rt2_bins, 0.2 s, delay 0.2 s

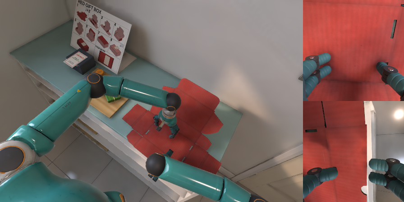R 395 -65 832, 33 -2 -94, -94 3 -33, 45, tips 0 -32 129, 12 30 130, -12 30 131. L 539 25 840, -2 -1 -100, 3 100 -1, 75, tips 0 47 145, 12 -45 147, -12 -46 147. Base. Camera 158 -110 1645, 49 29 -82, 59 -80 7

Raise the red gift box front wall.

0 137 127 128 128 128 128 163 128 128 128 128 128 128 128 128 128 129 128 126 128 128 128 102 128 128 128 128 128 128 128 128 128 128 128 128
